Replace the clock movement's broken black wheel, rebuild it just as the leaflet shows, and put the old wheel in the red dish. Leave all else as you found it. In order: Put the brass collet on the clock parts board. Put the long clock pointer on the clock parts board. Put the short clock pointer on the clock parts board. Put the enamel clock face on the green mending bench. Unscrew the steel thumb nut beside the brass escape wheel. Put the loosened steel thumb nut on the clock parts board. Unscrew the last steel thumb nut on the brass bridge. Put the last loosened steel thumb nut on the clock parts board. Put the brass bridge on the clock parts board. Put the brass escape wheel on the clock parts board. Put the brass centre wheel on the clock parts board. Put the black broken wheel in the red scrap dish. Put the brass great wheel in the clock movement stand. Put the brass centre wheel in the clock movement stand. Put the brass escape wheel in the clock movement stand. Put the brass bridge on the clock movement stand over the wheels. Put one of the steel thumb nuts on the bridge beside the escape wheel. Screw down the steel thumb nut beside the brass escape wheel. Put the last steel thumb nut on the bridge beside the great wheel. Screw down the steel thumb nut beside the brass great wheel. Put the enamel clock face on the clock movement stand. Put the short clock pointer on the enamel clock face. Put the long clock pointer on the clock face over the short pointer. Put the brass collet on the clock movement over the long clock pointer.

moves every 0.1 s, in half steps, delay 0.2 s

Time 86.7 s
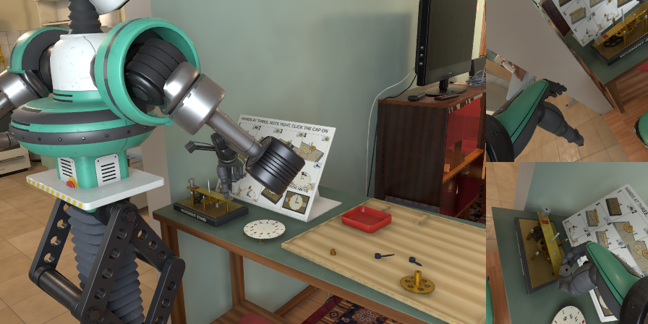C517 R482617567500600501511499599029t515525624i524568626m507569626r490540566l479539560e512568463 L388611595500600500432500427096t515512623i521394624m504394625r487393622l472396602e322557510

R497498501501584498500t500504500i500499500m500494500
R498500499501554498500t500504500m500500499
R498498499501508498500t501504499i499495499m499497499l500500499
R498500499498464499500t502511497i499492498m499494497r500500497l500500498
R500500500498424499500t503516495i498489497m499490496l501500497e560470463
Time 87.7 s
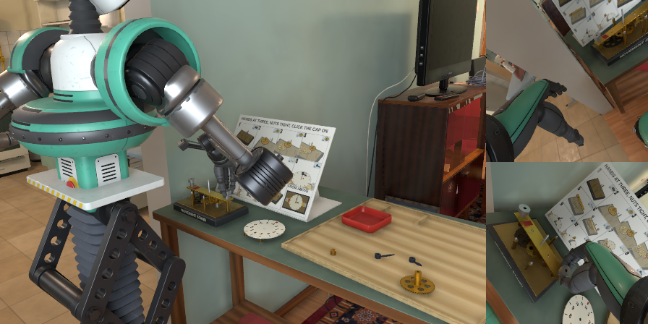C517 R482616567501600501524499597016t515531624i524563626m506562625r490540562l479539556e509570464 L388611595500600500432500427096t515512623i521394624m504394625r487393622l472396602e322557510

R499500497499404502500e537444532
R499500497499404502500t502516494r500501498l500501498
R501498498498402503500
R500498500498398503500
R500498500499394502500r499501498l500501499
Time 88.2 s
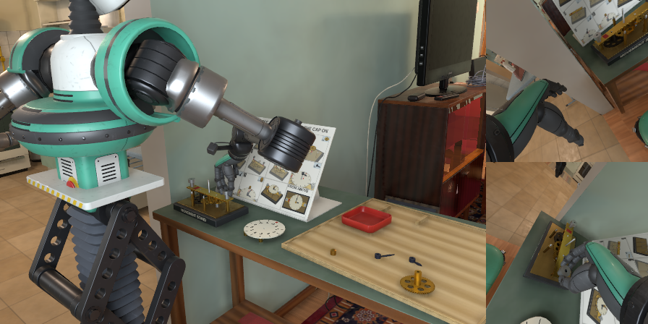C517 R482616568502600502436500577016t515531624i524563626m506561625r491540558l479539553e520556469 L388612595500600500432500427096t515512623i521394624m504394625r487393622l472396602e322557510

R500498500498390499500
R500498500498390499500e454468605
R500496500498390499500r500502499l500501499
R503496499498390499500
R503496499498390499500e426464587
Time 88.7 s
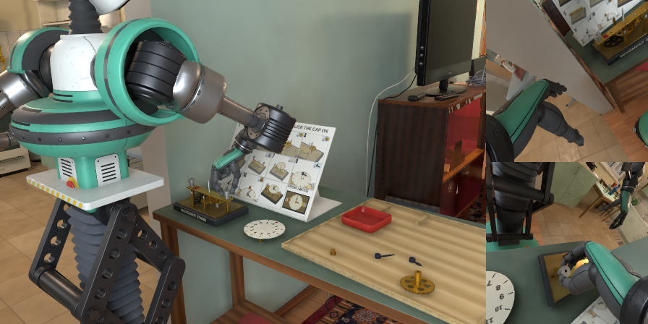C517 R482616568501600502401501488016t515531624i524562626m506561625r490541556l478541552e512551493 L387612595500600500432500427096t515512623i521394624m504394625r487393622l472396602e322557510

R502496501499390497500
R503494502499392497500
R503494502499402497500
R503496502499426497500
R503496502501454498500t501509498i499493498m500496499
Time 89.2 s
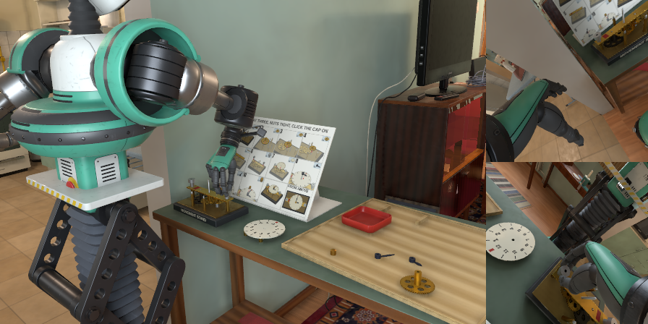C517 R482616568500600501459501409016t515531624i524563626m506561625r490543556l478542551e493544513 L387612595500600500432500427096t515512623i521394624m504394625r487393622l472396602e322558510

Rt500501500i500499500m500499500
R503496502501506498500t500499500i500501500m500501500
R503498502501528498500t501499500i500502500m500501500
R502500501502554501500t501498500i500502500m500501499
R501502498502584501500t501498500i500503500m500501499
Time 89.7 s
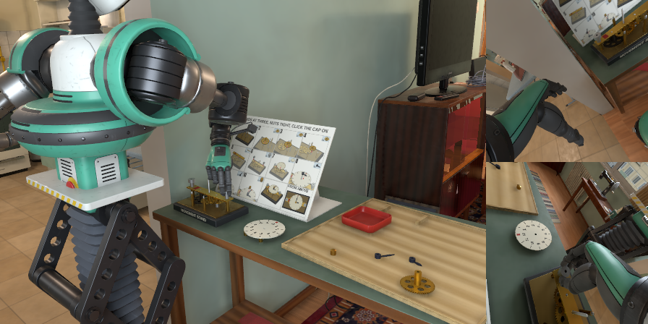C517 R482616568501600501494501400019t514529624i524564627m506563626r490543556l478542551e490543515 L387611595500600500432500427096t515512623i521394624m504394625r487393622l472396602e322557510

R501502498502602501500t500492500i500509499m500507499r500499502l500499501e553516459
R501502498502608501500t500494500i500507499m500508499r500498506l501498505
R498502499503610502500m500506499r500499505l500499504e580522424
R498502499503612502500m500501500r500499503l500499503
R499500497502612504500i500499500r500498504l500500502
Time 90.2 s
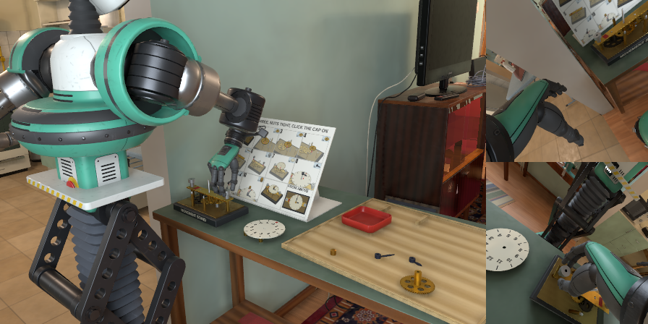C517 R482616568502600501426502433033t515523624i524572626m506571625r490542558l478540553e500546508 L388611595500600500432500427096t515512623i521394624m504394625r487393622l472396602e322557510

R499500497502612504500e564524396
R498500496502610501500l501500502
R498500496502608501500r500500502
R497500498503604502500l500500502
R494500499503600502500r500501501e506528425
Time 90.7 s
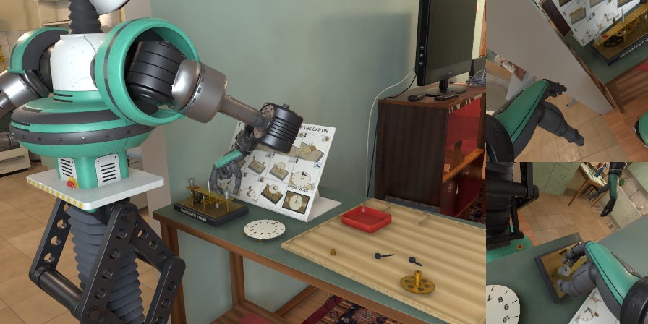C517 R483616567502600500404502529035t515522624i524572626m506572625r490539564l478540557e518552483 L388612595500600500432500427096t515512623i521394624m504394625r487393622l472396602e322557510

R492498498503598502500e475564431
R494500499504600500500e451582440
R497500501503604499500t500502500i500497500m500498500l501499501
R497496501504608498500t500504500i500494500m500495500
R499496502504610498500t500504500i500494500
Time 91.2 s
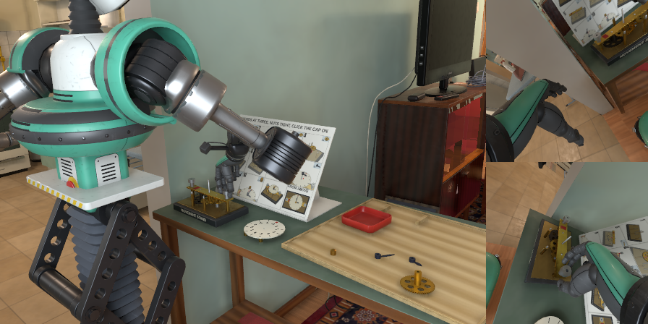C517 R482617567500600500468500595035t515522624i524572626m506572625r490540566l478540559e516564464 L388612595500600500432500427096t515512623i521394624m504394625r487393622l472396602e322557510

R498496503504610498500t500504500i500494500m500495500
R496496502503608499500t500504500i500494500m500495500
R496496500501590498500t500504500i500494500m500495500
R498498499499564497500t500504500i499499499m500495500
R498498499499534497500t500504500i499500499m500500499
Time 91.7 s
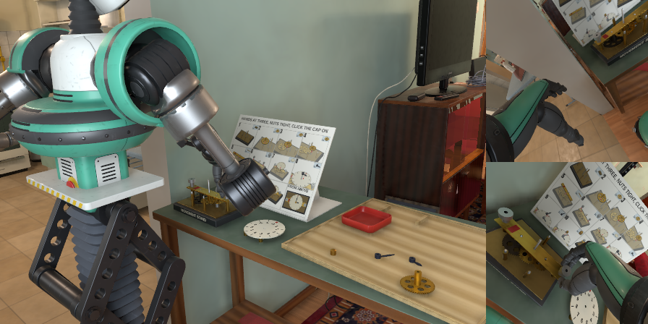C517 R482617567499600501563499577022t515527624i524564626m506565625r490540566l479539560e497579467 L388612595500600500432500427096t515512623i521394624m504394625r487393622l472396602e322557510

Rt501502500i499495499m500498499
Rt502508497i499491498m500494497r500500498l500501498
Rt502514496i498487497m500490497r500500497l500500497
R498500499500498500500t501516495m500491496r500500497l501500497
R499498497500482500500r500500497l501500497
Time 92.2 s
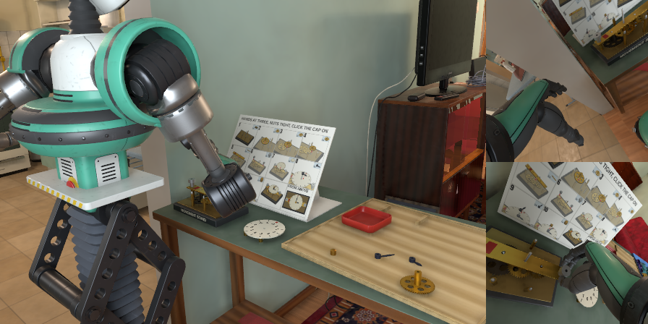C517 R482616567500600501583499555018t515530624i524563626m506564625r490540565l479539559e489581472 L388612595500600500432500427096t515512623i521394624m504394625r487393622l472396602e322557510

R499498497500458500500m499492497r500500497
R499498497500428500500r500500497l500500498
R502498497500404500500r500500497l500500498e579464453
R502498497500392500500
R502500497499388502500m500493497r500501498l500501498
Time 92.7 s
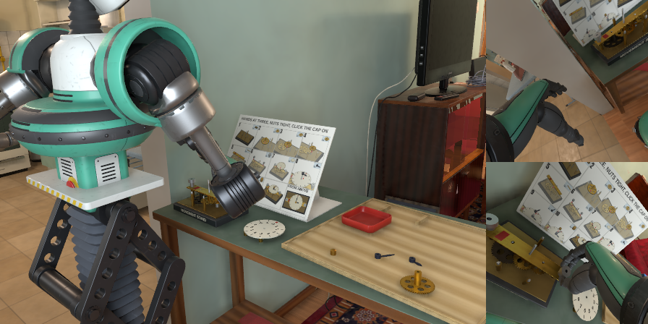C517 R482616567501600501563499577016t515530624i524561626m506562625r490540560l479539555e496579467 L387612595500600500432500427096t515512623i521394624m504394625r487393622l472396602e322557510

R499500497499390502500
R502500497499394502500
R502498497499396502500r499501499l500501499
R503498499501398503500e526454547
R503498499501396503500
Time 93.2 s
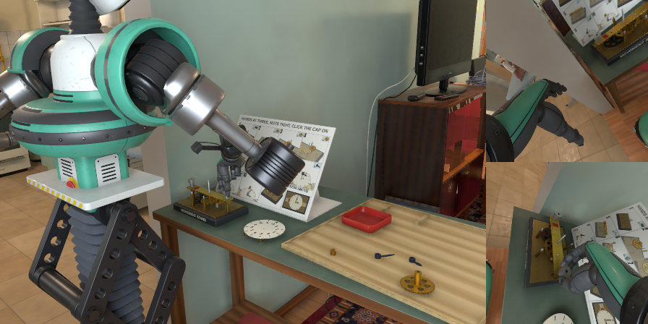C517 R482616567502600501468500595016t514530624i524561626m506562625r491541558l479540552e515565464 L388612595500600500432500427096t515512623i521394624m504394625r487393622l472396602e322557510

R503498499499392502500r500501499l500501499
R502498501499388502500
R502498501500388500500
R502496501500388500500e457460604
R502496501498388499500
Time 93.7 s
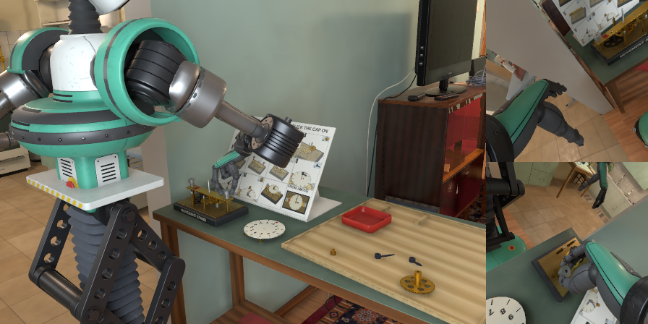C517 R482616567501600501403500526016t514530624i524561626m506563625r490542556l478542551e515557482 L387612595500600500432500427096t515512623i521394624m504394625r487393622l472396602e322557510

R501496503498390499500
R501496503498390499500e430454587
R501496503499390497500
R501496503499390497500
R501496503498404499500
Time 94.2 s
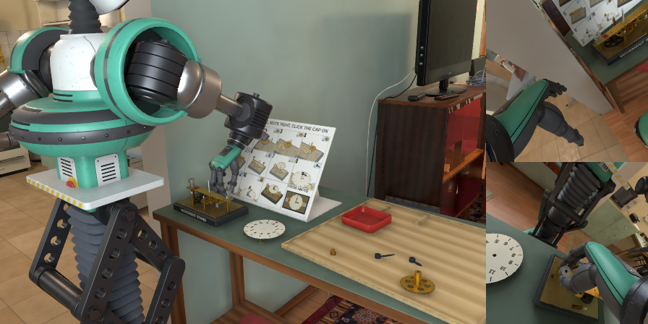C517 R482616567500600502429501430016t515530624i524561626m506562625r490542556l478542551e500546508 L388612595500600500432500427096t515512623i521394624m504394625r487393622l472396602e322557510

R501496503498428499500t501515495r500501499
R501496503501458498500t500507498i499495499m500497499r500501500
R502496501501486498500t500499500i500501500m500500499r500499500
R502496501500510500500m500501500r500499500
R500496500500530500500t500498500i500501500m500501500
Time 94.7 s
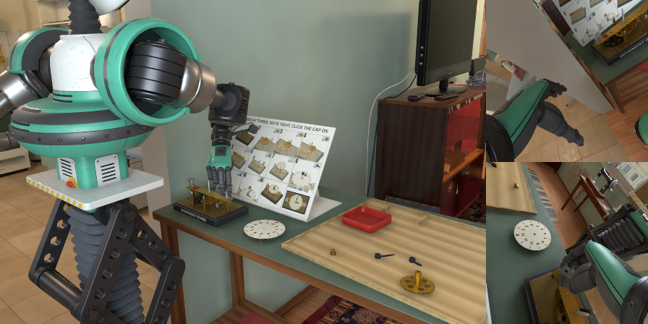C517 R482616568500600502495502400017t514530624i524562626m506563625r490543556l478542551e490543515 L387612595500600500432500427096t515512623i521394624m504394625r487393622l472396602e322557510

R500500500500558500500t500498500i500502500m500501500
R500502500502588501500t500496500i500503500m500502500e533510478
R500502500502604501500t501493500i499511499m500508499r500500503l500499501
R501500498502610501500t501495500r500499503l501498505
R500502496502610501500i500506499m500504500r500499507l500498504
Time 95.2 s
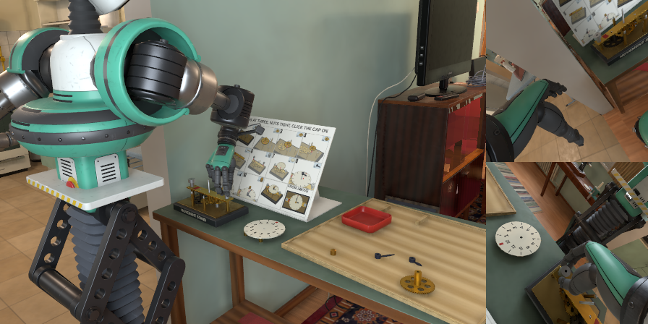C517 R482616568501600502455502411023t514527624i524565627m506566626r490542556l478542551e494544513 L387612595500600500432500427096t515512623i521394624m504394625r487393622l472396602e322557510

R500500496503610502500t500499500i500500499l501498506e578530406
R499500497503610502500i500498500r500500503
R499500497502610504500r500500502l501500504
R499500497502610504500r500500502l500500502
R499500497502610501500e538510404
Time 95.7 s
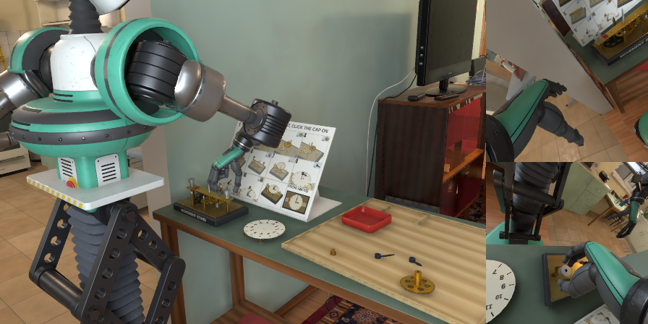C517 R482616568502600501400502493035t515522624i524572625m506573625r490541563l479539558e513552491 L388612595500600500432500427096t515512623i521394624m504394625r487393622l472396602e322557510

R497500498502608501500r500500502e524510417
R494500499503602502500e494542425
R494500499504600500500e462572433
R497500498503602499500e448574450
R497498501501606498500t500504500i500495500m500495500
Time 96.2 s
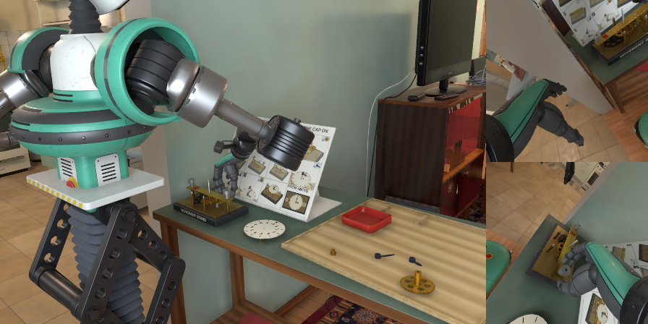C517 R482616567500600500441500581035t515522624i524572626m506572625r490540566l479539560e519558468 L388611595500600500432500427096t515512623i521394624m504394625r487393622l472396602e322557510

R497498501502608497500
R497498501502610497500t500504500i500494500m500495500
R497496501502612497500t500504500i500494500m500495500
R497496501502602497500i500499500m500495500
R497498501502578497500t500503501m500495500
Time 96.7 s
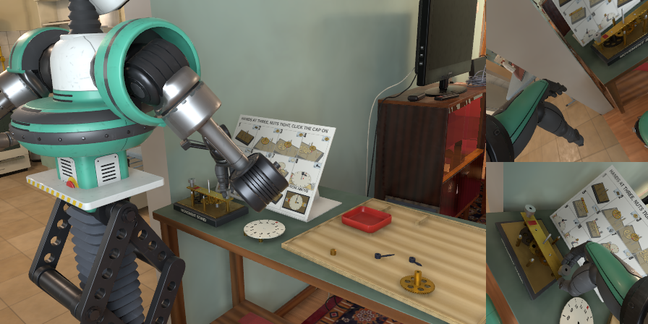C517 R482616567499600501536500593026t515526624i524567626m506568625r490540566l479539560e503576463 L388612595500600500432500427096t515512623i521394624m504394625r487393622l472396602e322557510

R497498501499542497500t500504500m500495500e468508528
R498498499499496497500t500502500m500500499
R498500499498454499500t500505498i500496499m500497498r500500499
R500500500498420499500t501510497i499493498m500494497r500500497l500500498
R500498500500398500500t501515495i499491497m500491496l501500497e582460457
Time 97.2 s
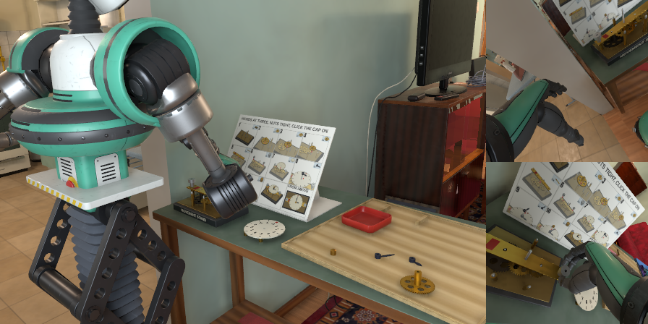C517 R482616567500600502578499562020t515529625i524566626m506563626r490540566l479539560e491581470 L387612595500600500432500427096t515512623i521394624m504394625r487393622l472396602e322557510

R500498500500390500500t501515495i499491498m500492497r500500497
R498498499499388502500r500500497l501501497
R498498499499390502500r500500497
R498498499501394503500r500500497l500500498
R498498499501398503500r500500497l500500498
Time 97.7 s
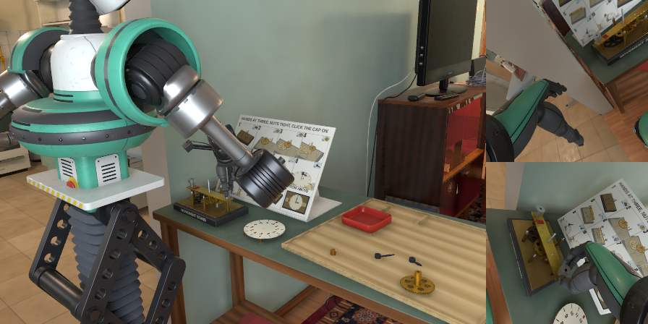C517 R483616567502600501499499600016t516532624i524564625m506562625r490540562l479539556e510570462 L388611595500600500432500427096t515512623i521394624m504394625r487393622l472396602e322557510

R498498499499398502500
R498498499499394502500i498491497r500501497l500501498
R498498499499390502500
R498496499497388501500
R498496499498390499500t501514496r499501499l500501499
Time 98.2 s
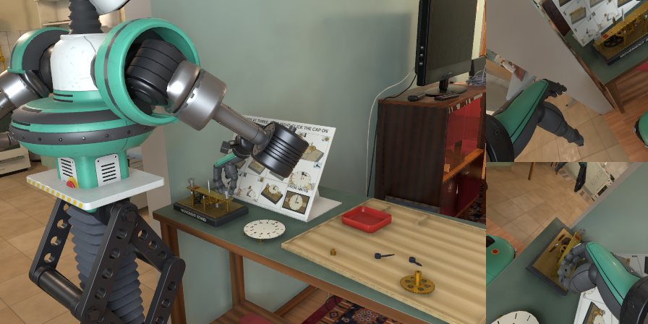C517 R483616568501600502417500556016t515532624i524564626m506562625r491541558l479540553e516560474 L388612595500600500432500427096t515512623i521394624m504394625r487393622l472396602e322557510

R500496500500390500500
R501496498498390499500
R501496498499390497500t500509498i500494499m500496499r500501499l500501499e436454593
R501496498499390497500i500494498e437450579
R503496499499390497500t501511497
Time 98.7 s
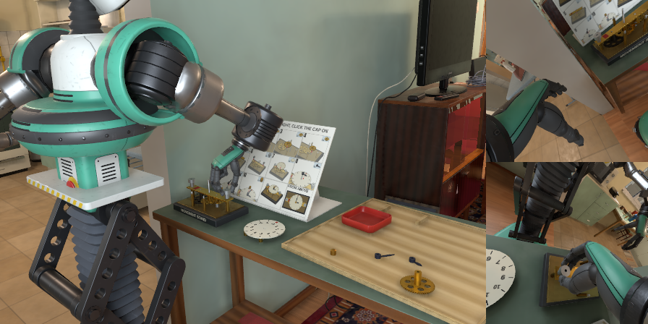C517 R482616568500600502410501457016t515531624i523563625m506561625r490542556l478541551e505552500 L387612595500600500432500427096t515512623i521394624m504394625r487393622l472396602e322557510

R503496499498394499500m500495498
R503496502498416499500t502510497
R503496502498442499500
R504496500499470497500t502511496m500494497
Rt502513496i499493498m500493497
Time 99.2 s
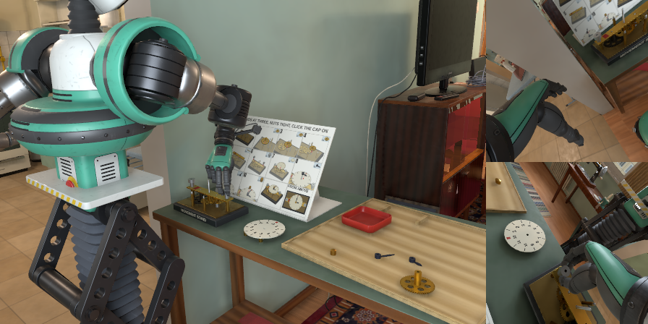C517 R482616568500600502484501401017t514531624i524563625m506562625r490543556l478542551e490544514 L387612595500600500432500427096t515512623i521394624m504394625r487393622l472396602e322557510

Rt502515496i498492498m500492497
hold
Rt502511497i499494498m500494498
R502496501502504501500t501504499i500498499m500498499
R503496502502508501500t500499500i501501500m500501500
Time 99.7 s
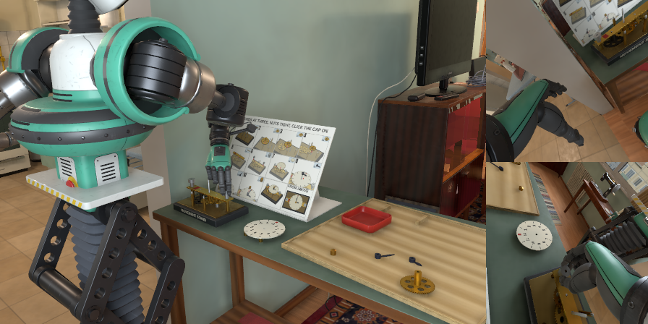C517 R482616568501600501498501400016t514531624i523563625m506562626r490543556l478542551e489543515 L387612595500600500432500427096t515512623i521394624m504394625r487393622l472396602e322557510

R504498500502522501500t500499500i500501500
R503498499502542501500t501498500i500502500m500501500e514500496
R500500500502572501500t501498500i500503500m500501499
R500502500502598501500t501494500i500506500m500506499r500499502l500499501
R500502500502610501500t501494500i500505500m500508499r500497503l501497503e564518451
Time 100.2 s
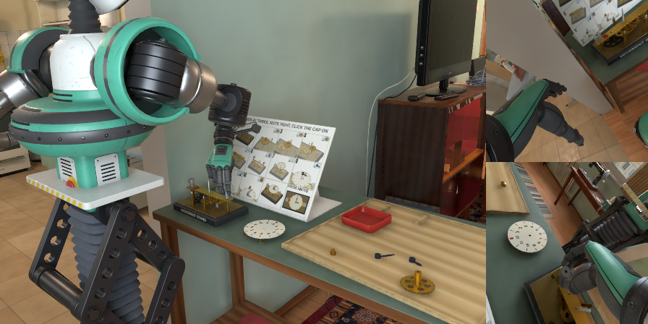C517 R482615568501600501475502403022t514529624i524565625m506565626r490543556l478542551e491543515 L388612595500600500432500427096t515512623i521394624m504394625r487393622l472396602e322557510

R501502498502612501500i500504500r500498506l500499504
R499500497502612504500m501502500r500499504l501498504
R498500496502612504500t500499500l501499505e575530400
R499498497503614502500r500501504
R498498499503614502500
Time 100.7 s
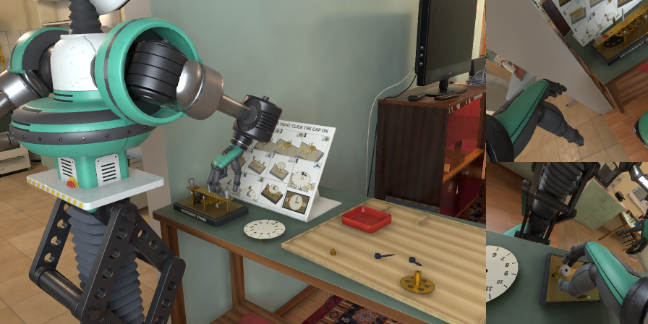C517 R483616568502600501405502469034t515523624i524572625m506573625r490540561l478539555e507549500 L388612595500600500432500427096t515512623i521394624m504394625r487393622l472396602e322557510

R498500499502612504500l500500502e544516398
R497500498502612504500r500500502
R494498499503610502500e507534414
R491496500505606503500e471572421
R496498500503606502500e450580437
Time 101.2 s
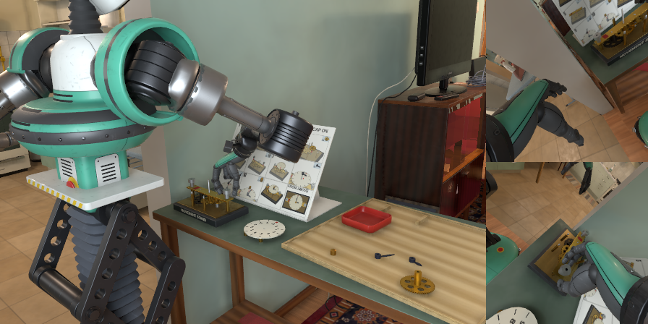C517 R483616567502600500425502566035t515522624i524572625m507572625r490541565l479539559e520554475 L388612595500600500432500427096t515512623i521394624m504394625r487393622l472396602e322557510

R500498500502608501500t500501500i500499500m500498500
R499496502504610500500t500505500i500495500m500495500
R499496502505610498500
R499496502503612499500t500504500i500495500m500495500
R497496501503612499500t500504500i500495500m500495500
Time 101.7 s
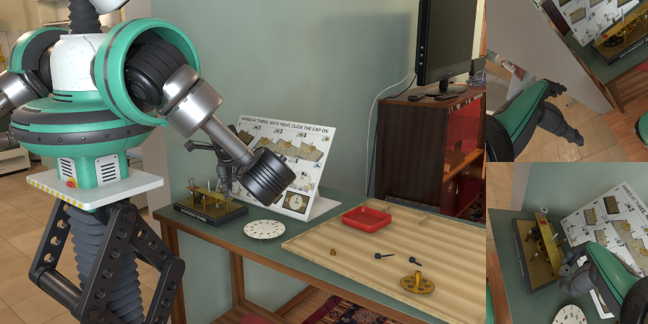C517 R482616567500600501515499599029t515525624i524569625m507569625r490541566l479539560e509571462 L388611595500600500432500427096t515512623i521394624m504394625r487393622l472396602e322557510

R497496501501592498500t500504500i500495500m500495500
R497496501501564498500t500504500i499500500m500495500
R498498499501520498500t500504500m499500500
R501500498500478500500t501504499i499496499m499497499
R501500498500436500500t502510497i499492498m499493497r500500497l500500498
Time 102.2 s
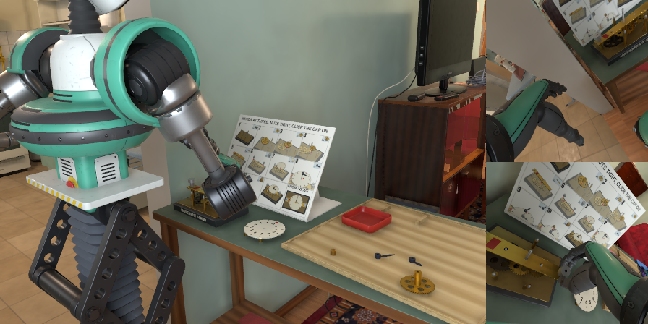C517 R482616567500600501580499559020t514530624i524565626m507564626r490541566l479539560e489582470 L387612595500600500432500427096t515512623i521394624m504394625r487393622l472396602e322557510

R501500498500406500500t502516495i499490498m500490496l501500497e578466455
R500500500500392500500m500492497r500500497
R500500500499390502500i499489497r500500497l501501497
R498500499499392502500t500515495i499490497r500500497
R498500499499394502500r500500497l500500498
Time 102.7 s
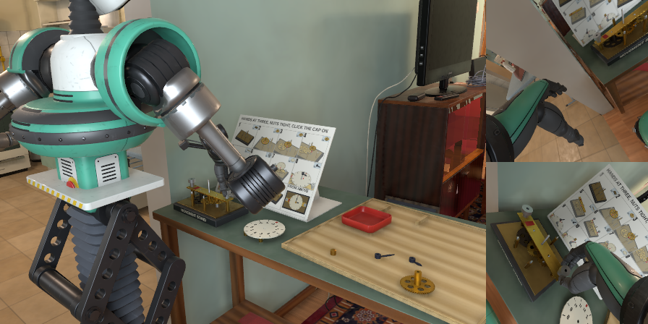C517 R482616567502600501519499598016t516532624i524564626m506562625r490541563l479539557e503575462 L388611595500600500432500427096t515512623i521394624m504394625r487393622l472396602e322557510

R499500497498396503500r500500497l500500498
R501500498500398504500
R500500500498398503500t502515495r500501497l500501498
R500498500499394502500
R500498500499390502500
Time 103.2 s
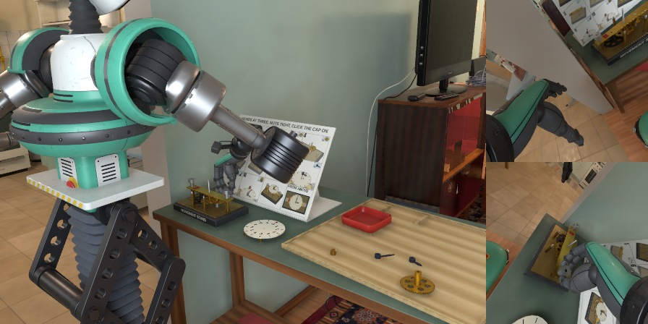C517 R483616567502600501430500571016t514532624i524563625m506562625r490541558l479540553e517562468 L388612595500600500432500427096t515512623i521394624m504394625r487393622l472396602e322557510

R500498500499388502500r499501499l500501499
R500498500498390499500
R500498500498390499500
R501496498498390499500
R501496498498390499500e437448586
